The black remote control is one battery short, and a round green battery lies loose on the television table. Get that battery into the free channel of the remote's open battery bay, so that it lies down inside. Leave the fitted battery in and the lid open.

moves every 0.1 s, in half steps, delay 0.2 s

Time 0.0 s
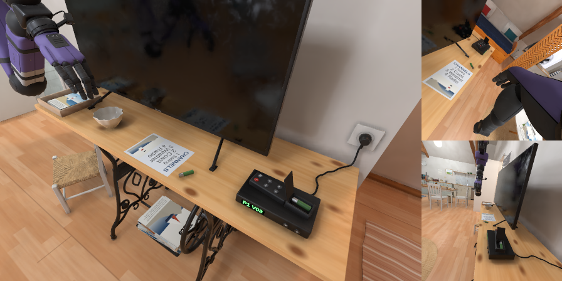C537 R416570392500600500584500445093t515490622i521603619m504605623r487605619l472601598e350586431

hold
E504510
E512535
E523566
E530588
E531589
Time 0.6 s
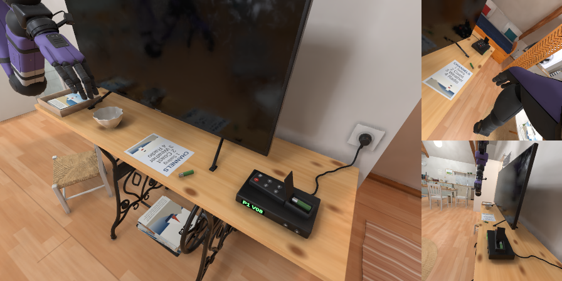C537 R416570392500600500584500445093t515490622i521603619m504605623r487605619l472601598e350586431

E523568
hold
hold
hold
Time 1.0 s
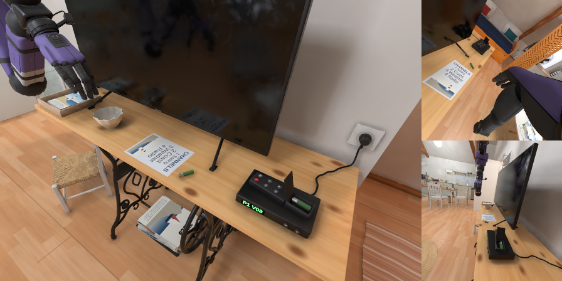C537 R416570392500600500584500445093t515490622i521603619m504605623r487605619l472601598e350586431

hold
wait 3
B502500500
B508500500
B516500500
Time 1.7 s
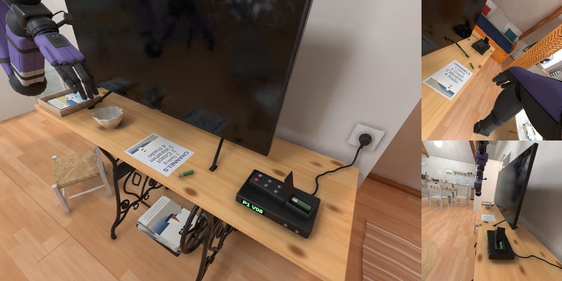C537 R416570392500600500584500445093t515490622i521603619m504605623r487605619l472601598e350586431

B524500500
B532500500
B539500500
B546500500
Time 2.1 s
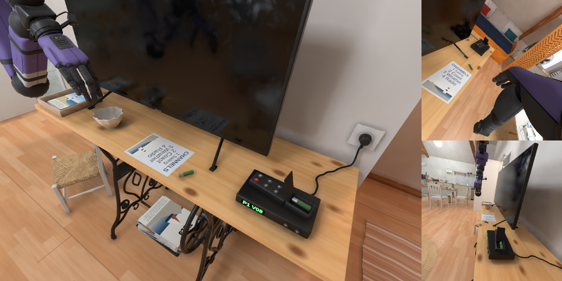C537 R421570389500600500584500445093t515490622i521603619m504605623r487605619l472601598e355586428

B551500501
B557501501
B562501500
B566500500
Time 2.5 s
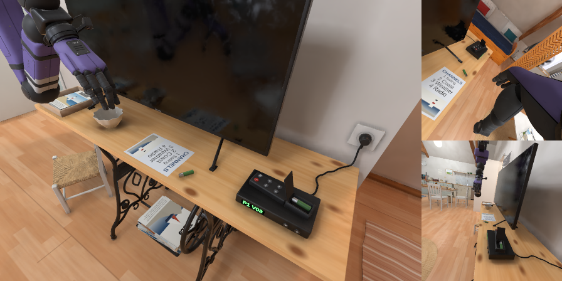C537 R437570379500600500584500445093t515490622i521603619m504605623r487605619l472601598e370586418

B569500500
B572500500
B573500500
B574500501
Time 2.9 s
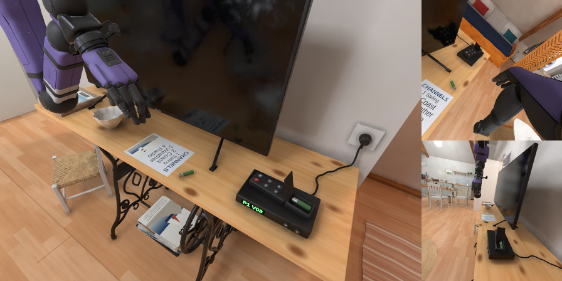C537 R460570365500600500584500446093t515490622i521603619m504605623r487605619l472601598e393586403

B574500501
B572500500
B570500500
B567500500
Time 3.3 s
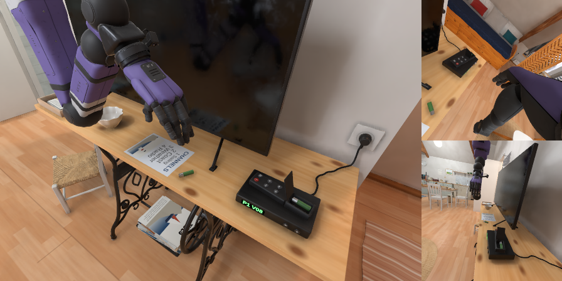C537 R486570348500600500584500446093t515490622i521603619m504605623r487605619l472601598e420586386

B564500501
B559500501
B554500500
B547500500
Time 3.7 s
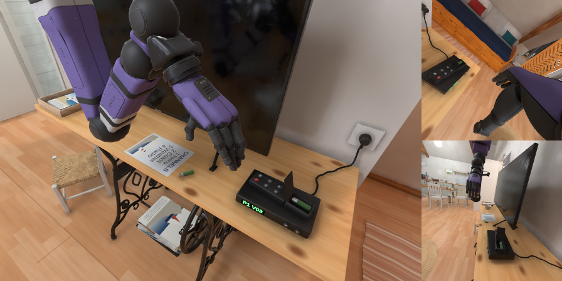C537 R511570332500600500584500446093t515490622i521603619m504605623r487605619l472601598e444586371

B541500500
B534500500
B527500500
B519500500
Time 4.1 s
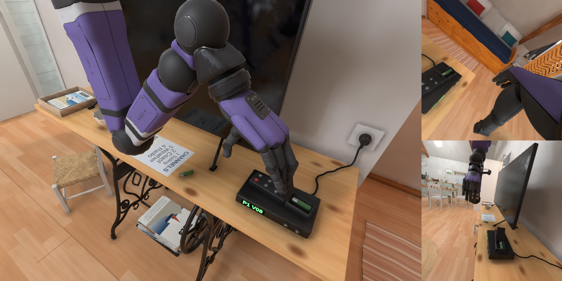C537 R528570321500600500584500446093t515490622i521603619m504605623r487605619l472601598e461586360

B511500500
hold
hold
hold
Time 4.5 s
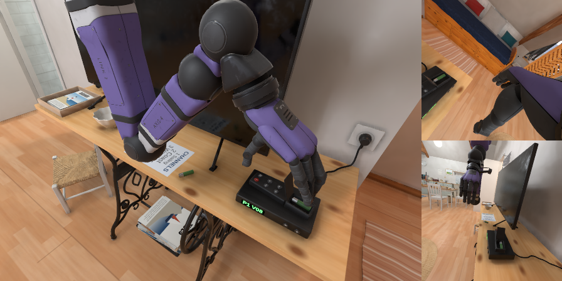C537 R536570317500600500584500446093t515490622i521603619m504605623r487605619l472601598e469586355

hold
hold
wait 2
R500502500e490492506
Re481484512
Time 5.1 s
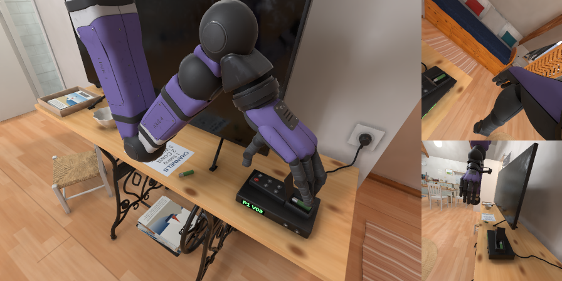C537 R535570317500600500584500446093t515490622i521603619m504605623r487605619l472601598e469586355

Re476478516
Re472476517
Re471472518
Re468466521
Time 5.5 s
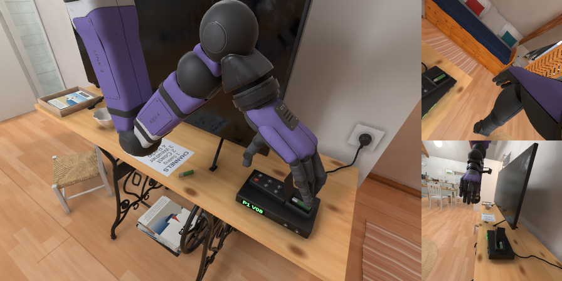C537 R535570317500600500584501446093t515490622i521603619m504605623r487605619l472601598e466583357

Re466462522
Re466460522
Re468460521
Re469458519
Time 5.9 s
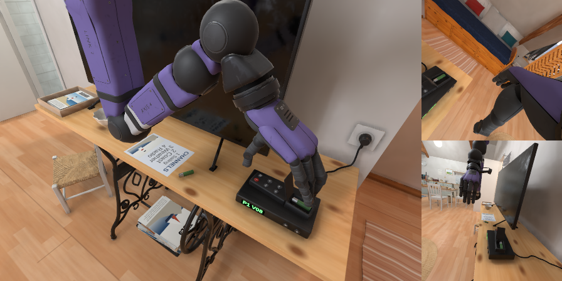C537 R535570317499600500584501446093t515490622i521603619m504605623r487605619l472601598e459576361

Re471456518
Re472456517
Re474456517
Re478458515
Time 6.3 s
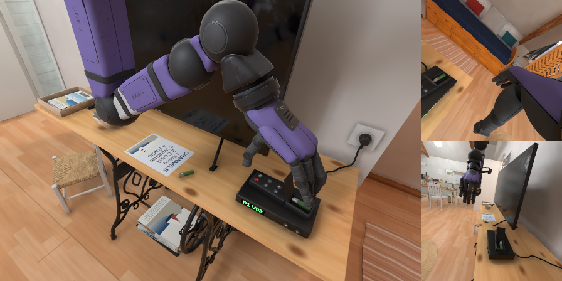C537 R535570317499600500584501446093t515490622i521603619m504605623r487605619l472601598e453567365

R500500500e481462512
Re485466510
R500498500e488472509
Re491478506
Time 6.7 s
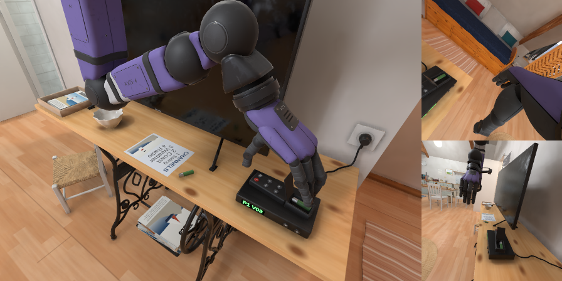C537 R535571317499600500584501446093t515490622i521603619m504605623r487605619l472601598e448559368

hold
hold
hold
hold
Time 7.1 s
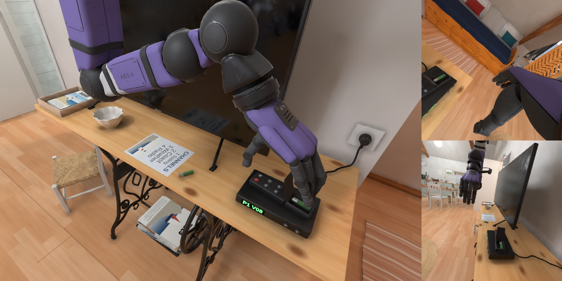C537 R535571317499600500584501446093t515490622i521603619m504605623r487605619l472601598e447554369

hold
Ri499500500m500494501r500499500
Ri497500500m500474499r500482503l500494503
Ri495500500m501447484r501452496l501474507
Rm502442468r502438475l507445495
Ri497500500m502460467r503448462l509441475
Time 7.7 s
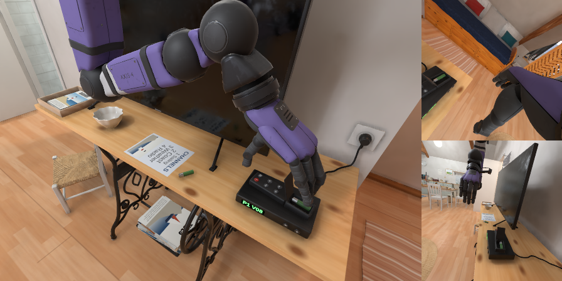C537 R535570317500600500584500446093t515490622i520603619m504596624r487601621l472600599e447554369

Rr503472463l508459467
Rm501495490r501491483l503485477
Rr501498495l503496490
Rr500499497l501499496
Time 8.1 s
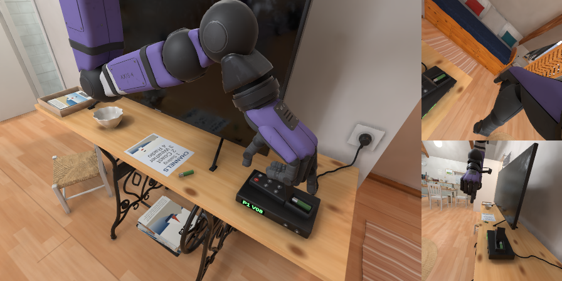C537 R535570317500600500584500446066t515490622i516603619m506538591r490534588l479536583e447554369

Rr501499495l501499497e497490503
Rl501500498
Rr500500498e493480505
Re494478507
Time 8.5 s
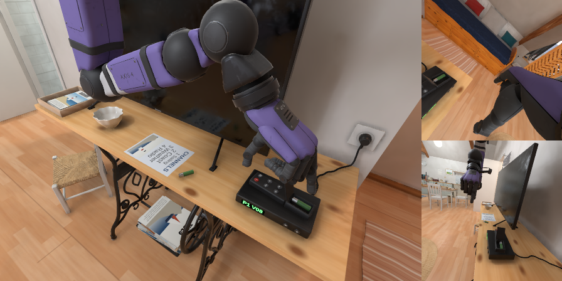C537 R535570317500600500584500446065t515490622i515603619m506537587r491532580l481532572e446554369

Re495476509
hold
Re501490504
hold
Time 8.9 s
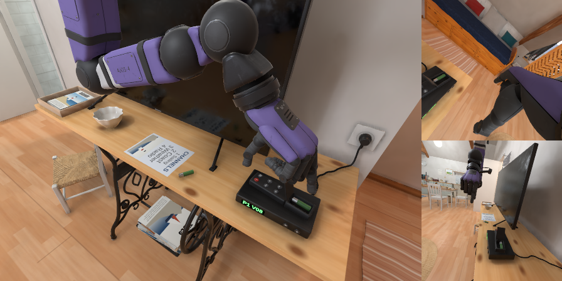C537 R535570317499600500584501446065t515490622i515603619m506537587r491532579l482532570e445549370

hold
hold
hold
hold
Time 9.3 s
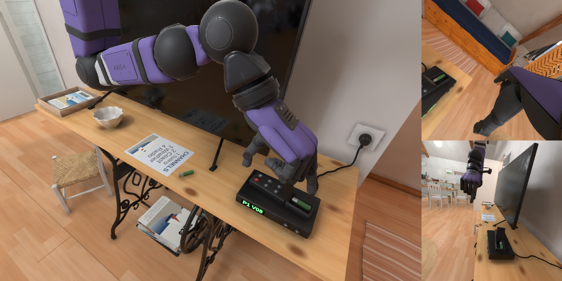C537 R535570317500600500584500446065t515490622i515603619m506537587r491532579l482532570e446548371

R500494500
R500484500e500484500
R500470500e500468500
R500456500e500458500
R500446500e503458497
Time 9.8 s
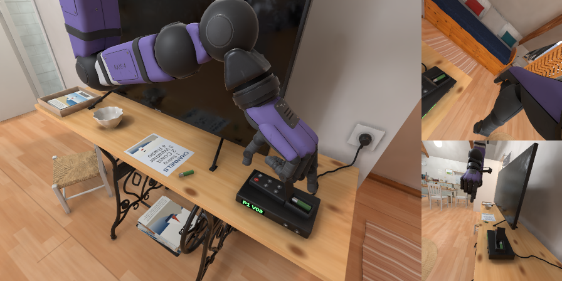C537 R535569317500600500584500446065t515490622i515603619m506537587r491532579l482532570e446547371

R500448500e503458497
R500456500e502458499
R499458498e500458500
R499458498e500458500
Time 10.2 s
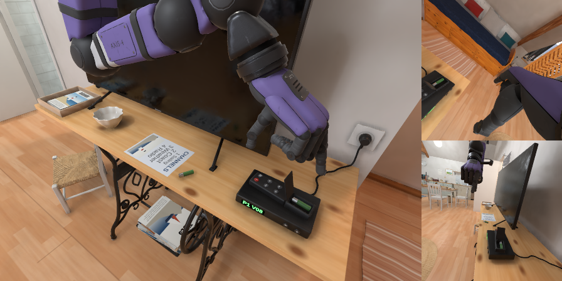C537 R536558317500600500584500446065t515490622i515603619m506537587r491532579l482532570e446538370

R500458500e503458501
R500458500e503458501
R500458500e503458501
R500464500e501458502
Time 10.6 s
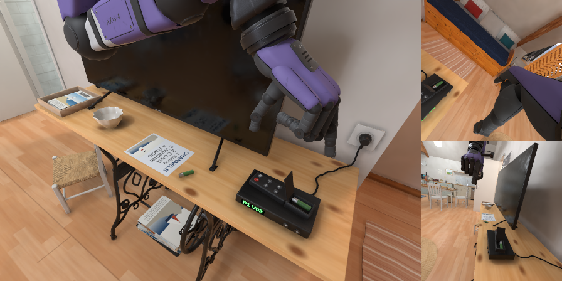C537 R535550317499600500584500446065t515490622i515603619m506537587r491532579l482532570e446530370

R499474498e497460503
Re497478503
hold
hold
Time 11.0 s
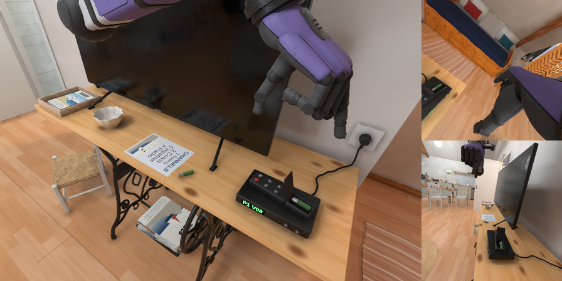C537 R535542317500600500584500446065t515490622i515603619m506537587r491532579l482532570e446521371

R501498502
hold
R499502503500498500500t500505500i500496501
R496510506496492500500t500512500i500489503
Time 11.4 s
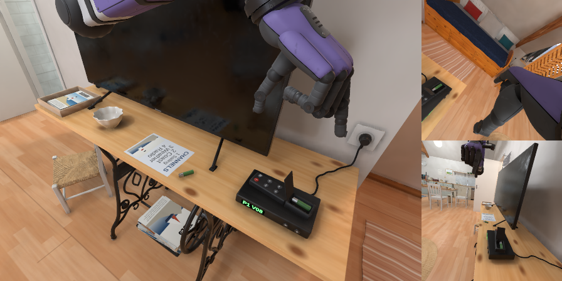C537 R535542317500600500584500446065t515490622i515603619m506537587r491532579l482532570e445520371

R491518510491484499500t500512500
R487526516487478499500t500511500
R484530519487474499500t500512500i500493502
R483534522484470498500t500511500i500492501
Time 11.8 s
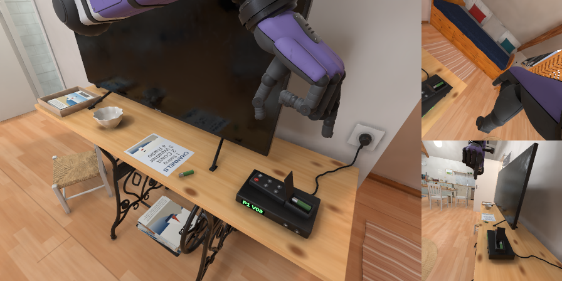C537 R534545318500600496588498453049t515501622i515593621m506537587r491532579l482532570e443520373

R485534521482468498500t500508500i500491501
R482538526483468500500t500506500i499489501
R483538524483468500500t500504500i499484500
R482538524483468500500t500504500
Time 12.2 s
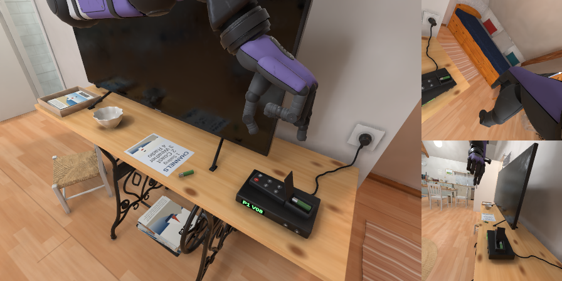C537 R531552322503599484596493474033t515513622i516584623m506537587r491532579l482532570e437518380

R482538526481468501500t500505500i500493500
R483540528483468500500t500506500i500495500
R481542529483466500500t500507500
R481544529484466502500t500507500
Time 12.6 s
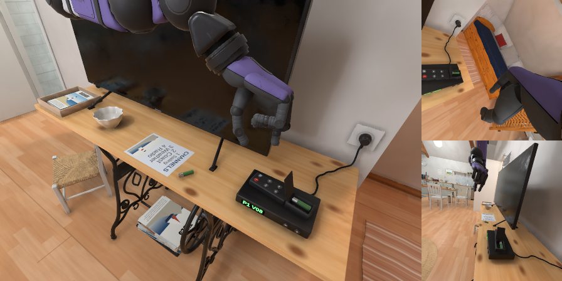C537 R527560327507596472600492498020t515519622i515570623m506537587r491532579l482532570e431515386

R480544531484466502500i500499500
R481544533486466501500t500505500
R480546536486466503500t500504498i500495499m500499499r500500499
R480548536486466503500t500502500i500499500m500499500
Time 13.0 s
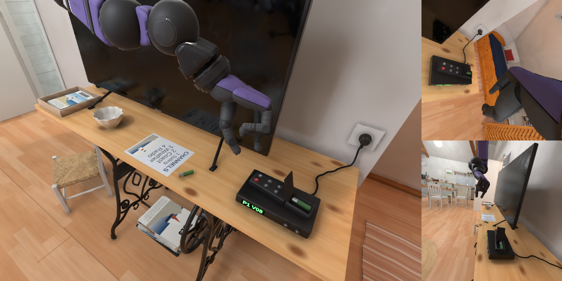C537 R524569333514592464597494524011t515526622i515567623m506537587r491532579l482532570e430513393

R478550537488466503500i500501500
R478550537488466503500m500500501
R478550537488464503500
R476552537489464504500
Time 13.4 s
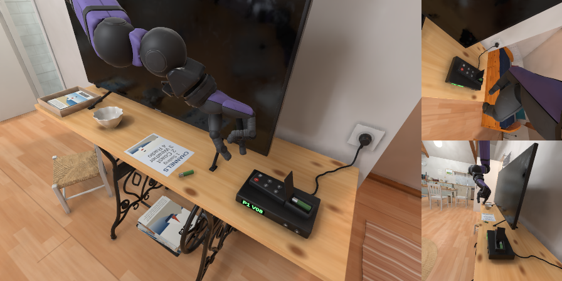C537 R519579341522589459588499547008t515528622i515566623m506536587r491532578l482532570e432511398

R476552537489466504500
R475552535491464504500
R475552535491464506500
R476552533493464505500
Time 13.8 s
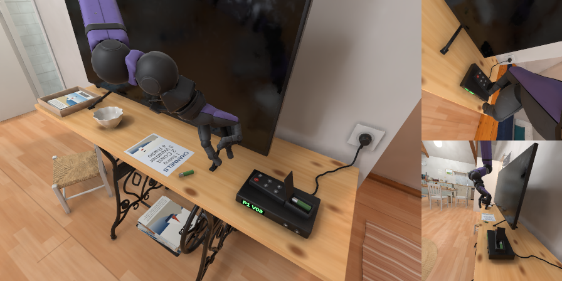C537 R515590349531586459573506568008t515528622i515567623m506536587r491532578l482532570e437511401

R473552534493464505500
R476548531495464504500
R474548532498462505500
R473546530497462503500
